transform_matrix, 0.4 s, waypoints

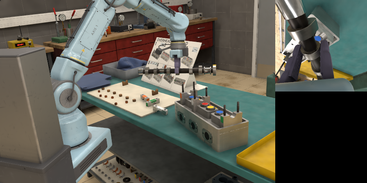R 484 -304 214, -20 -2 -98, 97 10 -20, 33. Base. Camera -688 -627 535, 87 39 -32, 38 -92 -9
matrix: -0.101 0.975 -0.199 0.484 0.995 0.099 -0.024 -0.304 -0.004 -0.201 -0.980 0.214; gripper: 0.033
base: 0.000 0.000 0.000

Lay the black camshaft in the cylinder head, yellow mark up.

matrix: 0.359 0.914 -0.189 0.416 0.933 -0.352 0.069 -0.390 -0.004 -0.202 -0.979 0.223; gripper: 0.000
